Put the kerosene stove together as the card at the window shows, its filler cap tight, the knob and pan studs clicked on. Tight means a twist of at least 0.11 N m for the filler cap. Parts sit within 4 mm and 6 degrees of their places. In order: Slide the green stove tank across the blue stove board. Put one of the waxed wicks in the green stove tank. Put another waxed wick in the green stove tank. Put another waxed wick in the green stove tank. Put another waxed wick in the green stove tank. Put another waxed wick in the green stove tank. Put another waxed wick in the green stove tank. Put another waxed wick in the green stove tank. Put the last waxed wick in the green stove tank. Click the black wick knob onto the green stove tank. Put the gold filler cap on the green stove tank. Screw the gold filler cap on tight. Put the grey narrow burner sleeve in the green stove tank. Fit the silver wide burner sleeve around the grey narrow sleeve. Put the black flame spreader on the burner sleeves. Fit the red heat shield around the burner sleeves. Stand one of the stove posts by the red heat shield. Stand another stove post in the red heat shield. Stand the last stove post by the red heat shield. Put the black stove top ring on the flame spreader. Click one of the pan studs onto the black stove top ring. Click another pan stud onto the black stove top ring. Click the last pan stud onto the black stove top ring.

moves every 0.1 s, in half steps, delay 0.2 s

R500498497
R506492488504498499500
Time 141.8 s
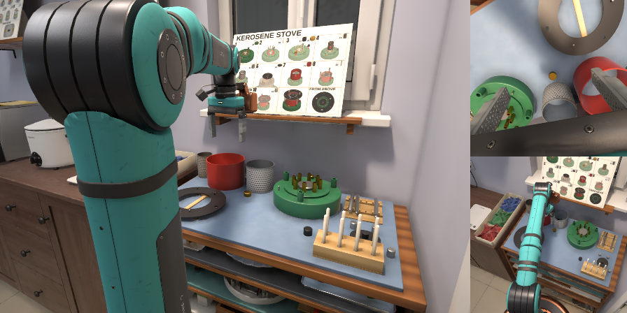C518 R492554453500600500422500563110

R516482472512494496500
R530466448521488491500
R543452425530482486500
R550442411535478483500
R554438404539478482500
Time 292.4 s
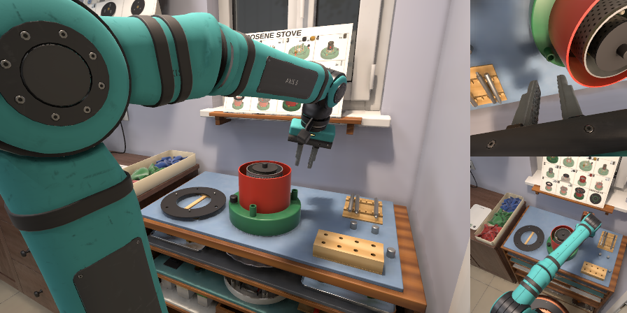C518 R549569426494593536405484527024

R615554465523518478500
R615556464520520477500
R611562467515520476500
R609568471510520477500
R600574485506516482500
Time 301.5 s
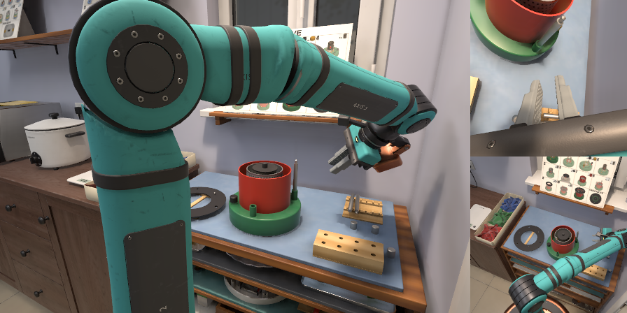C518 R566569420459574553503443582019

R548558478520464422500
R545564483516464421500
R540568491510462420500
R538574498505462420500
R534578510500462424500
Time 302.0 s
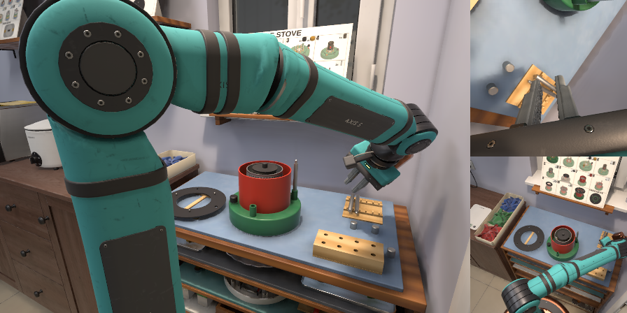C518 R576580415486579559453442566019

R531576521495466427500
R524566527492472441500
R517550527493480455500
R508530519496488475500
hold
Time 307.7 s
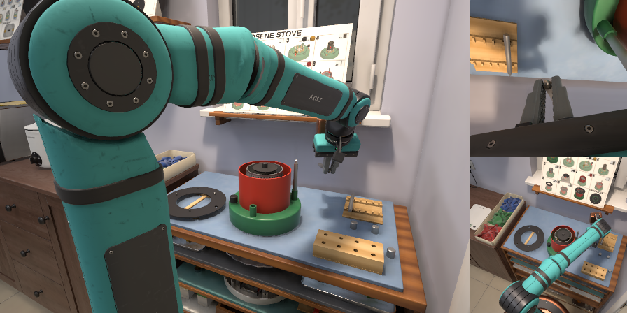C518 R565574435503590543400503501011

R411422527450430480500
R410424525449432476500
R410426526448436473500
R410428524449440468500
R410434526452444464500
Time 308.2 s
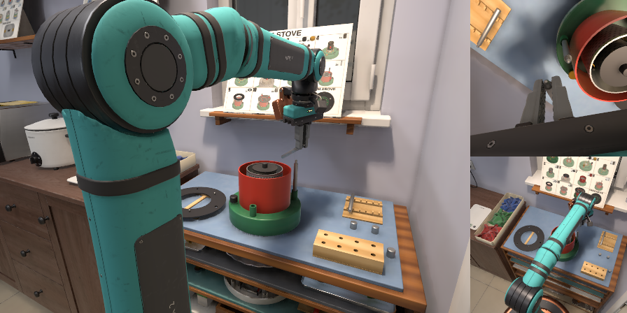C518 R546557441505600508415508448011

R406440525454448461500
R399444526458452457500
R395456524460458455500
R394474523465464454500
R406514519470468455500
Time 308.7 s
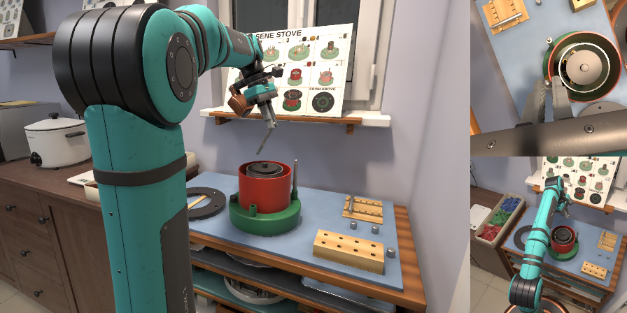C518 R525543447537591481446504416011

R422552516475472457500
R451580509482478462500
R474590504487482469500
R491578499492488477500
R497558497
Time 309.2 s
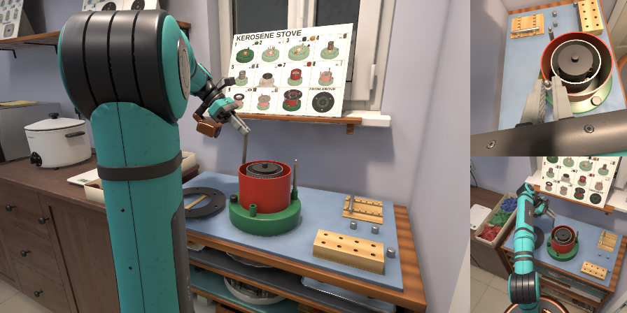C518 R507551451569568476467501406011

R499532498498498494500
hold
hold
hold
hold
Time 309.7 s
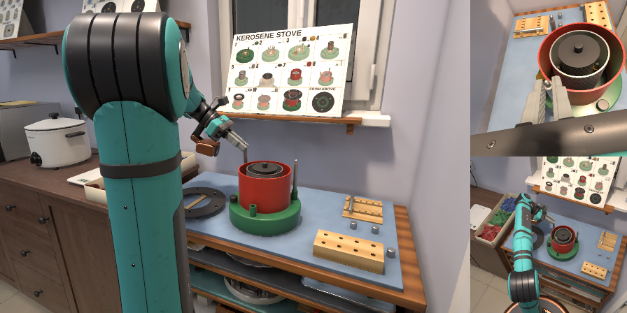C518 R507561452576561477471500404011

hold
R501498496
R503498495
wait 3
R499498496
R499500496
R499502496
R499506498
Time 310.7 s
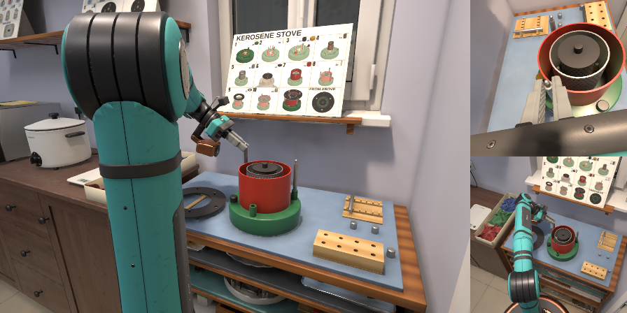C518 R507561451575561477471500404011

R499510498
R499512498
hold
hold
hold
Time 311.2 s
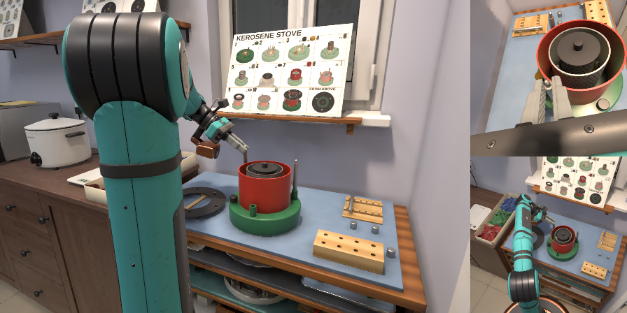C518 R507563451576561477471500404011

hold
R501514496
R501528496
R501534498
R499526498
R499514498
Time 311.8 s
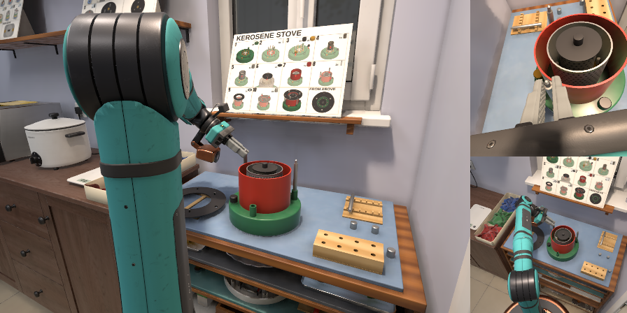C518 R507567451576561477471500404011

hold
hold
hold
R501498496500500500514
R501498496500500500508
hold
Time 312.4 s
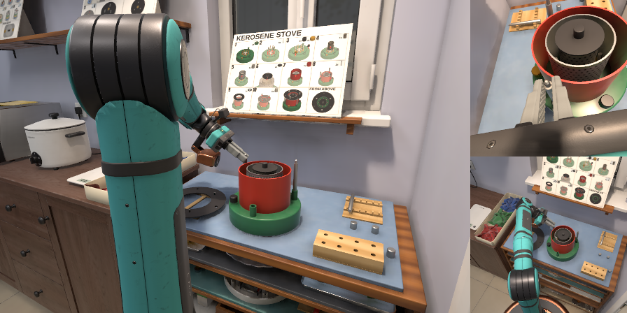C518 R507570451576561477471500404011

R498496499
R486486502
R473474502
R463452488501502504500
R460430466504506507500
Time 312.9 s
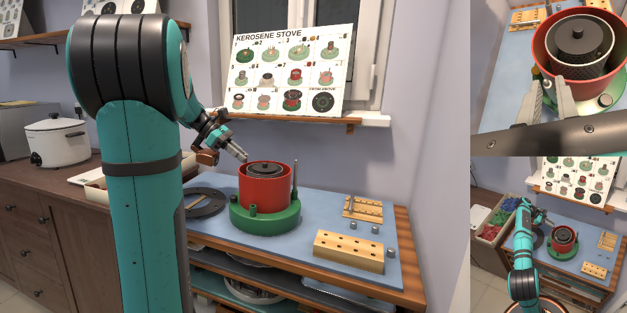C518 R505569452576561477471500404019

R463412440509516514500
R472408425516528522505
R505422418521538529500
R545448418524546533500
R579486429526550536500
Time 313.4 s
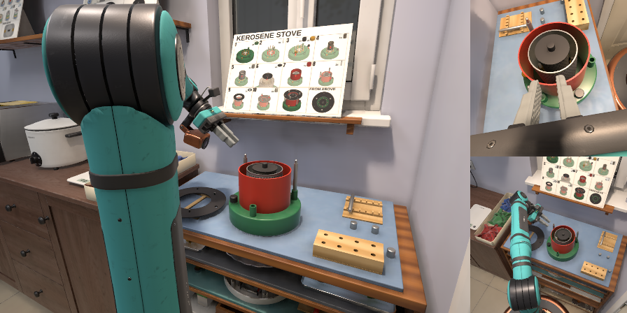C518 R498553442566570473460503408024

R597516447530554536500
R603536463533558533500
R604542472535560533500
R602544475537562531500
R601542477537564530500
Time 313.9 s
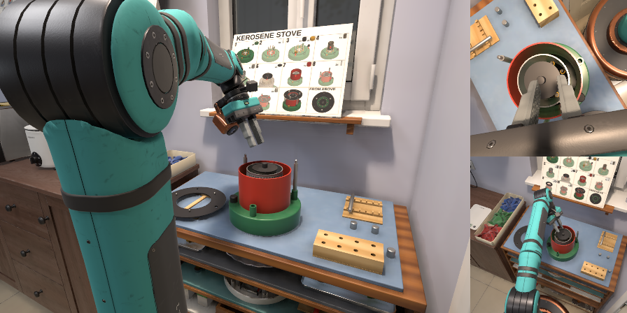C518 R516554429532590471426505433024

R603540475537566527500
R605538471539568525500
R610532466538570523500
R612524460540572521500
R617522464539572520500
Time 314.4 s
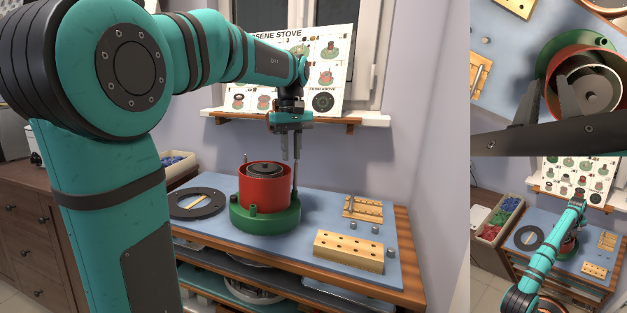C518 R539563424500600491402498479024

R621524473537570518500
R626530492533564516500
R630536510529560513500
R627542524523548510500
R621548535515530505500
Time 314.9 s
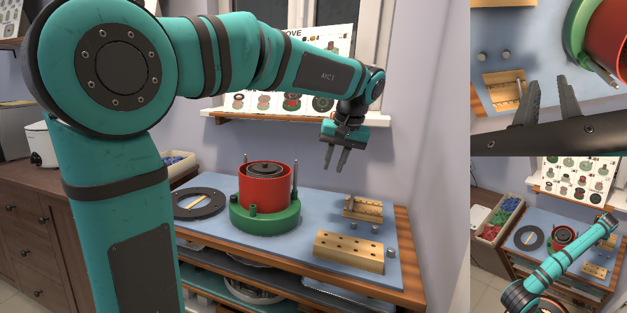C518 R566569419488596524406481529024

R610558545507514501500
R594572559
R568582571
R539588579
R514582578
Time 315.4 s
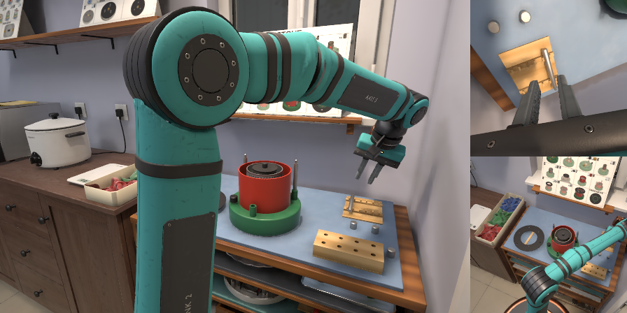C518 R590580426489593535414473544024

R495568568
R487548549
R489524526
hold
hold
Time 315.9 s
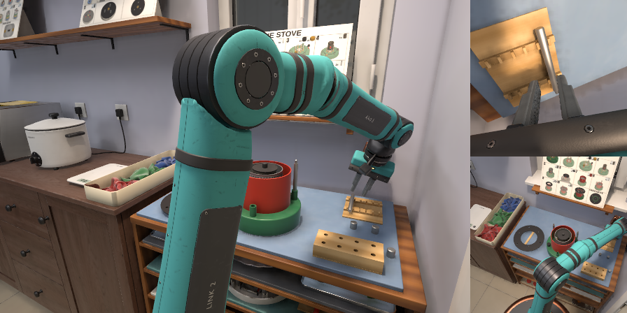C518 R595598442489593534414474544024

hold
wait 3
R496498502
hold
hold
hold
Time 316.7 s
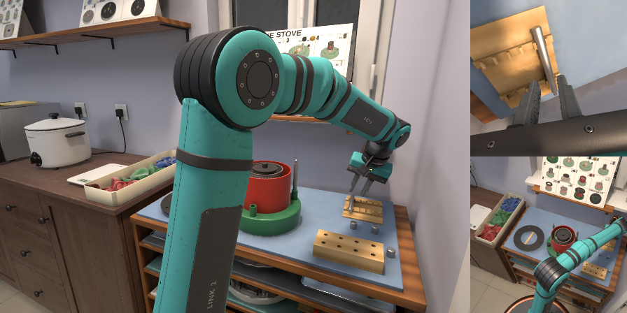C518 R594598443489593534414474544024

R495518507
R493538513
R491550518
R492544515
R494526510
R496512505502500499476
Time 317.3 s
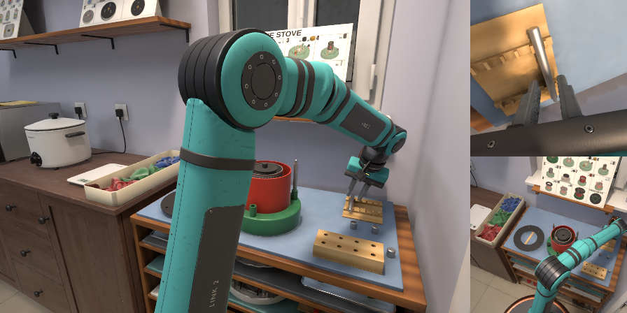C518 R593604445489593534414474544024

hold
R497498499500500500500
hold
hold
hold
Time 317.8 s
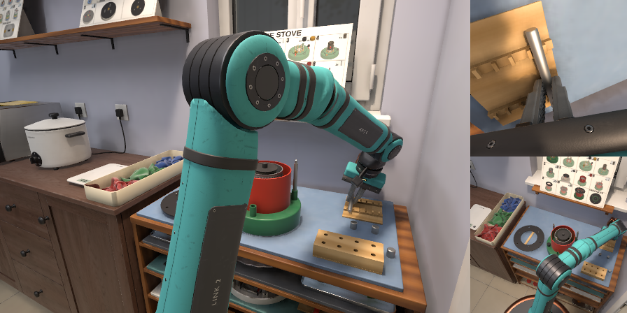C518 R593608447490593535414474544011

R499494498
R499484498
R496470497
R486458487496508500500
R473452473490516498500
R451456451484532495500
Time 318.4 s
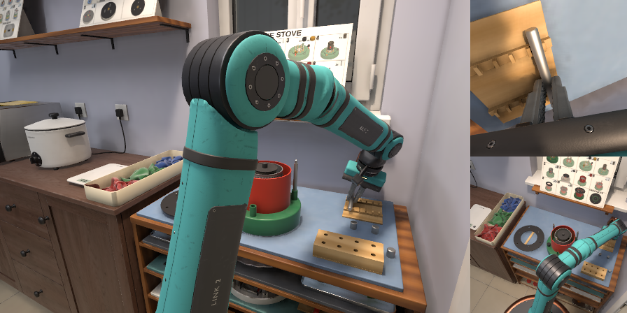C518 R593606446489593534414474544011

R434466434478544494500
R423482421477554491500
R421494417477560487500
R421508415481560482500
R423516415485560481500
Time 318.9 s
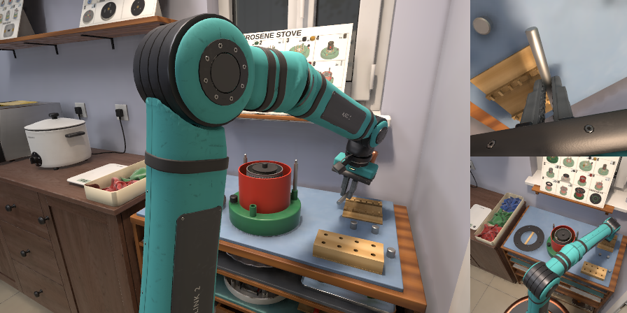C518 R584598437498597526425481563010

R429526424491552481500
R437530434496542484500
R454534453497528487500
R472532469499518493500
R487522484
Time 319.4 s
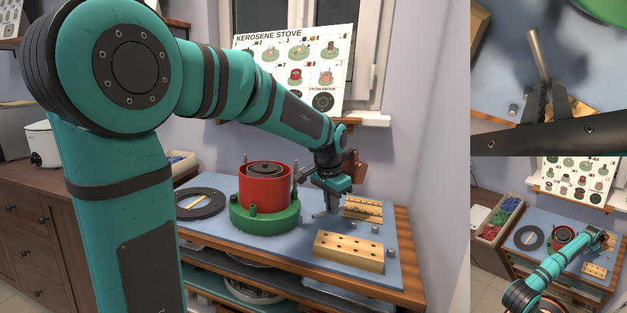C518 R566602418520597511461498592010

R494510494
hold
hold
hold
R500504500
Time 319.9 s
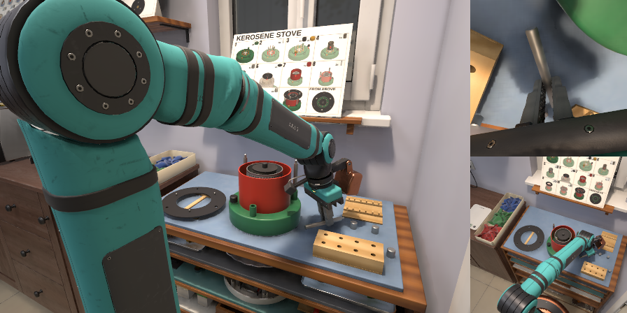C518 R562607414524597508469500595011

R500512500
R501518498
R501518498
hold
hold
R498500499
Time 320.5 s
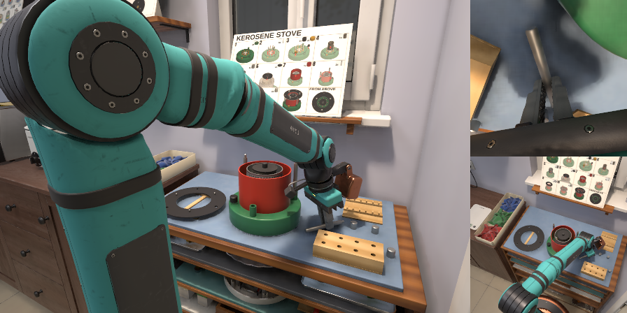C518 R563610414524597508469500595011

hold
hold
hold
R501498498501500498514
hold
hold
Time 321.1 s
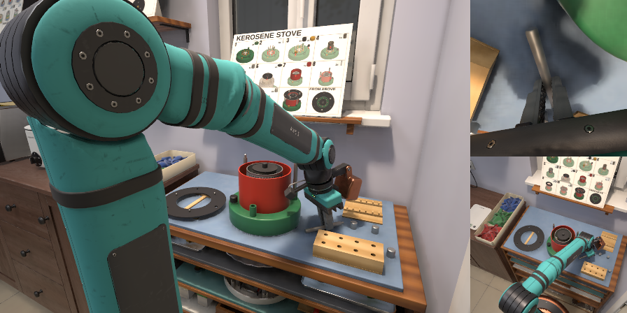C518 R562611414524597508469500595011

R498494499
R492478498
R490460497499500504500
R497442495491502516500
R511434499483506532500
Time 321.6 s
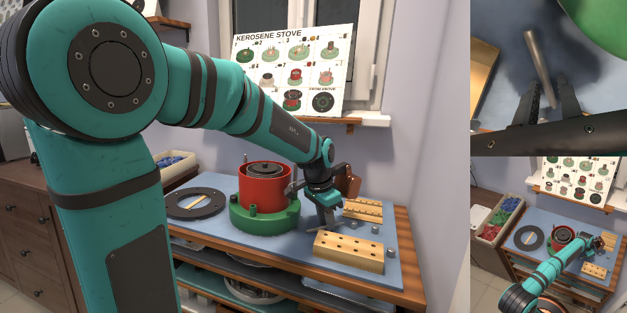C518 R562610414525597508469500595025

R532438506475506551500
R546452513474504563503
R557478517479502569500
R555500519484500566500
R538520514490498553500
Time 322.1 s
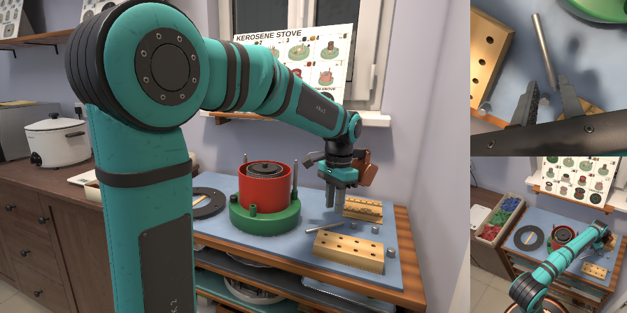C518 R567597415494600494471504596028

R517528507495498538500
R499522502497498522500
hold
hold
hold
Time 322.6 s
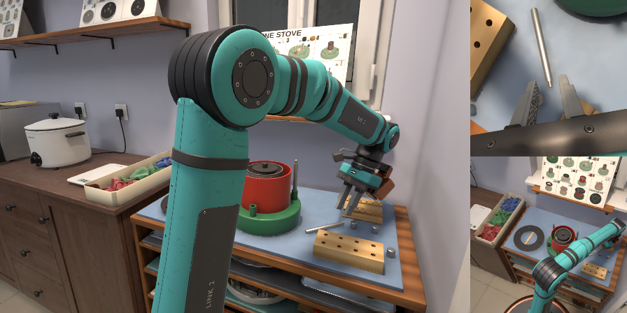C518 R573601418462592488469500595028

R491518495
R484538493
R478550491
R480544491
R485528493
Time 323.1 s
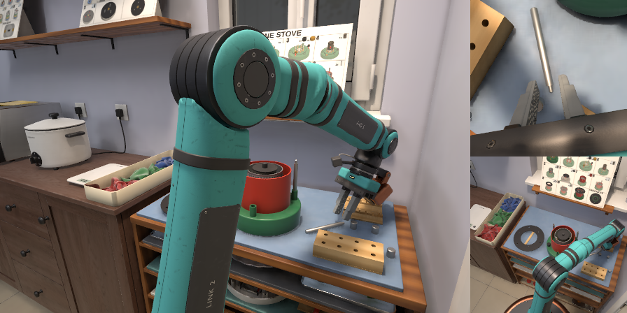C518 R572606417461591487469500595028

R493512496501500498472
hold
hold
R498498499500500500500
hold
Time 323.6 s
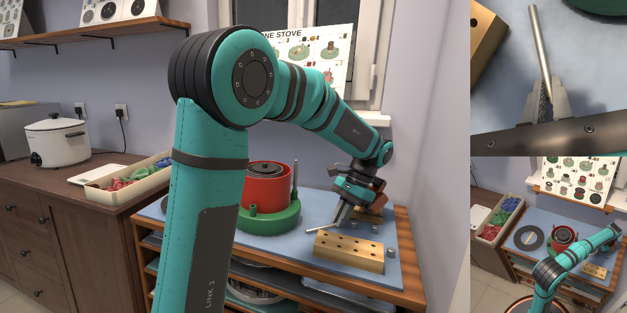C518 R570611416462592487469500595011

hold
R498496499
R498484499
R496468499
R488446492493498489500
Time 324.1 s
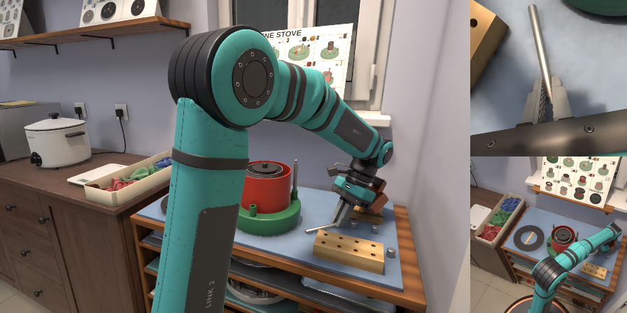C518 R569611416462591487469500595010

R478428482486494479500
R463406473478492463500
R452394467474490451500
R442390465475490438500
R435392468481488429500
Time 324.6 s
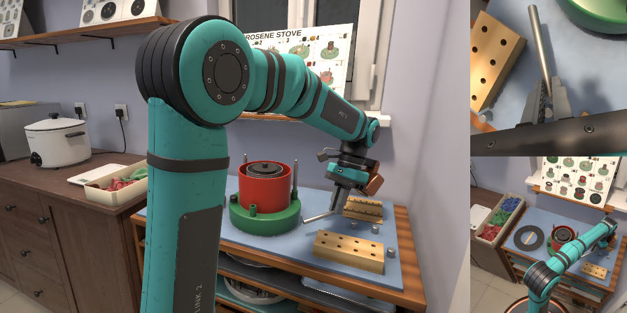C518 R565596413476595478467513593010

R428398474492486423500
R424404480502484420500
R418414486515484423500
R416422493525482426500
R413434501533480434500
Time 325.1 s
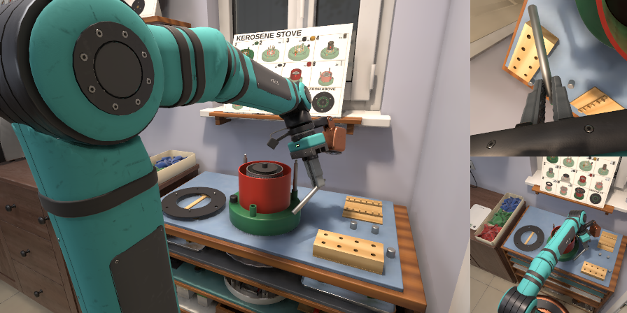C518 R550574407533590470474539588010

R412442505537478441500
R410450507541476448500
R407458511543476457500
R405464512546476464500
R403478514545476470500
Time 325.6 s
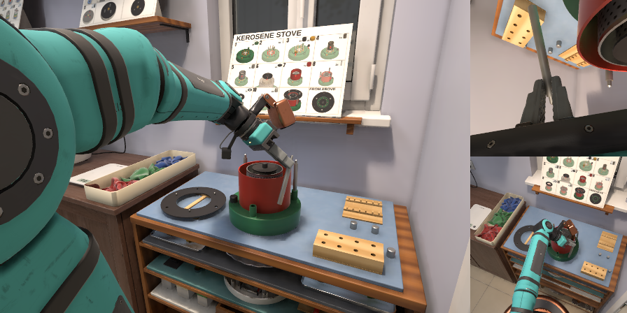C518 R531560408575566500477527594010

R401496514543474473500
R419518513536478480500
R449536508524484487500
R479534505512492496500
R493522501
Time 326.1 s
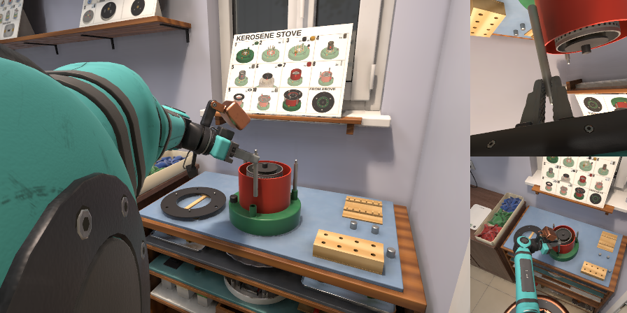C518 R510558411584542533463503593010

hold
hold
hold
R500508500
R502518501
R502520501
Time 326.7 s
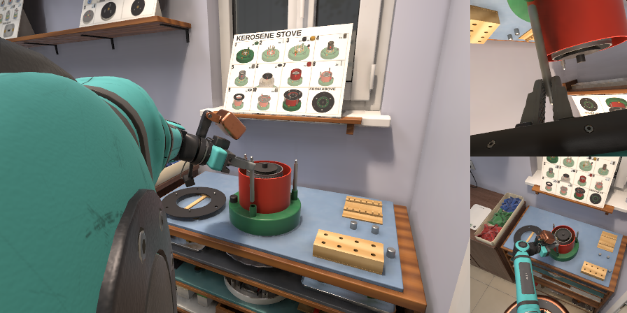C518 R509561411584541536461500592010

R500514500
R498512499
R498512499
R498510499
hold
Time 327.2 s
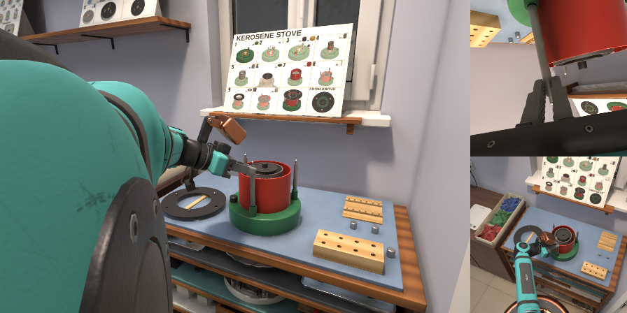C518 R509565411584541536461500592010

hold
hold
R498514499
R500528500
R500534500
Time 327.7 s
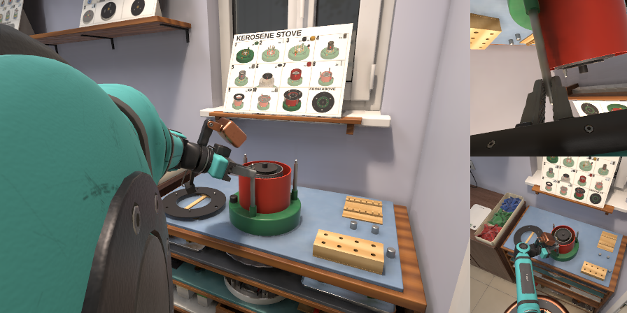C518 R509567411584541536461500592010

R498528499
R498516499
hold
hold
R498500499500500500515
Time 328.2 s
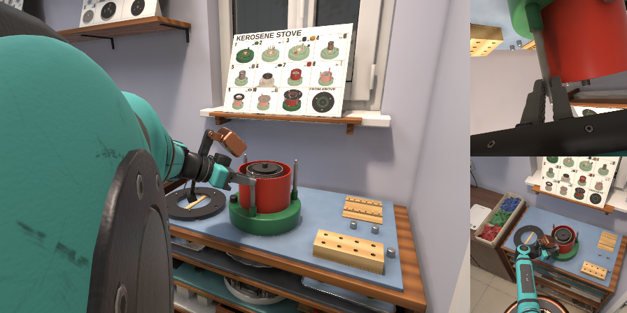C518 R509573411584541536461500592010

R498500499500500500510
hold
R496496498
R485490494
R468486489499500502500
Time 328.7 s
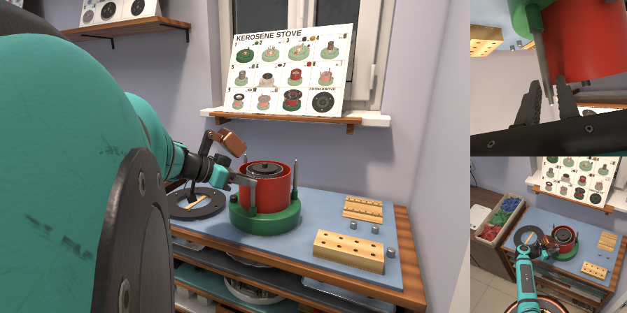C518 R509573411584541536461500592020

R441488490495504513500
R422500500486508527500
R403520520478514547500
R392540538471516562540
R390554555470518574540
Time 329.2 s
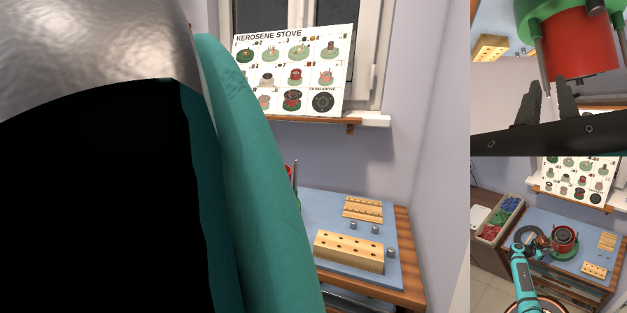C518 R499572410581550531463500593020

R394562561472518579537
R403568567476518581500
R410572572480518582500
R422574574486516577500
R436574569492514568500
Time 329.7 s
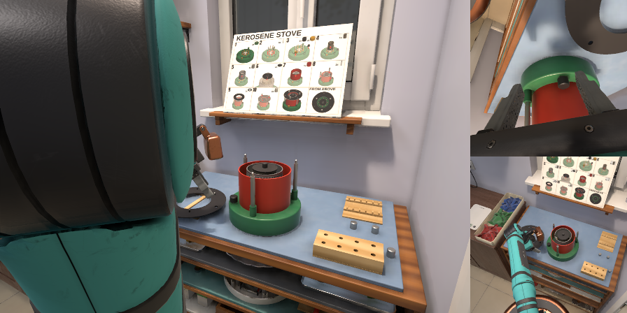C518 R476585422543590508475503597070

R454566551495512552500
R471552531499508536500
R487532514
R495514503501502508500
hold
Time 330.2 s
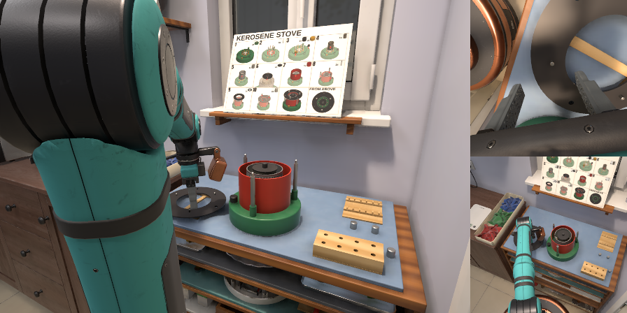C518 R464600435502600500483501599070

R500498498
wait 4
R503498496
hold
hold
hold
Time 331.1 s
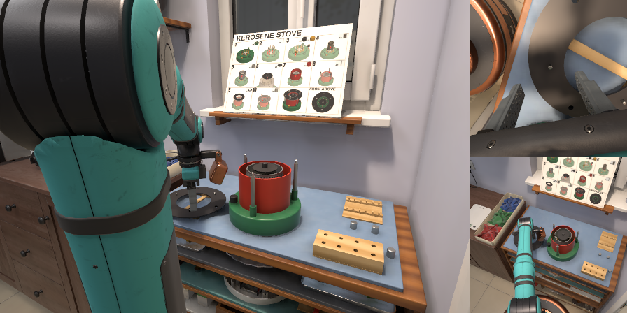C518 R464601435500600500484500599070

R498520498
R499540496
R499552496
R500546498
R500530498
